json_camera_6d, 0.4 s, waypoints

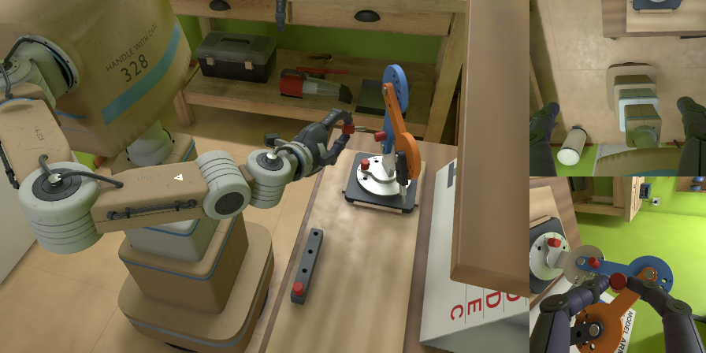R 148 -86 791, 63 -38 68, 5 -85 -52, 16, tips 0 -16 147, 0 16 147. L 53 -354 892, 9 67 74, -29 73 -62, 126, tips 0 75 146, 0 -74 147. Base. Camera 788, -9 -67 -74
{"right": {"position": [0.148, -0.086, 0.791], "rotation": [-0.776, -0.365, 0.514, 0.053, -0.850, -0.524], "gripper": 0.016, "thumb": [0.000, -0.016, 0.147], "index": [0.000, 0.016, 0.147]}, "left": {"position": [0.053, -0.354, 0.892], "rotation": [0.951, 0.162, -0.263, -0.295, 0.726, -0.621], "gripper": 0.126, "thumb": [0.000, 0.075, 0.146], "index": [0.000, -0.074, 0.147]}, "base": [0.000, 0.000, 0.000]}

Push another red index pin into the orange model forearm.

{"right": {"position": [0.173, -0.119, 0.794], "rotation": [-0.781, -0.182, 0.597, -0.149, -0.875, -0.461], "gripper": 0.002, "thumb": [0.000, -0.012, 0.145], "index": [0.000, 0.010, 0.145]}, "left": {"position": [0.053, -0.354, 0.892], "rotation": [0.951, 0.161, -0.263, -0.295, 0.726, -0.622], "gripper": 0.126, "thumb": [0.000, 0.075, 0.146], "index": [0.000, -0.074, 0.147]}, "base": [0.000, 0.000, 0.000]}
